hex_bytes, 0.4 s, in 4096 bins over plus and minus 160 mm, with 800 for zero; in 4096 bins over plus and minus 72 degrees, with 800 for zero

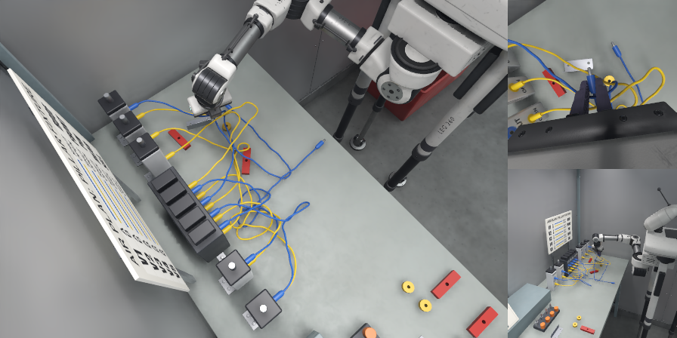R -159 841 550, -15 93 33, 91 0 41, 12. Base. Camera 1846, -3 92 39, 100 3 0

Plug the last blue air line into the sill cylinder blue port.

90F6DB4CE9988B84C8FFF800800800
